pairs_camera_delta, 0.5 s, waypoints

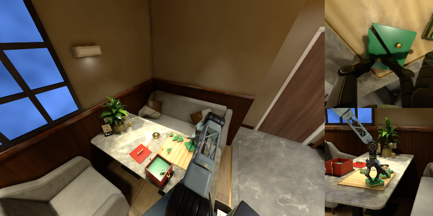R 399 452 1325, 0 84 55, -38 -50 77, 18, tips 0 -23 176, 30 122 159, 0 19 178, -30 124 157. Base. Camera 1172, 0 -84 -55

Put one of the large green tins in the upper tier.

position x=+0 y=+8 z=+5 rotation rx=+0.2 ry=+0.0 rz=-0.1 grip=-6 thumb thumb_x=+0 thumb_y=+7 thumb_z=+0 index index_x=+0 index_y=+3 index_z=-3 middle middle_x=+0 middle_y=+0 middle_z=+0 ring ring_x=+0 ring_y=+1 ring_z=+0
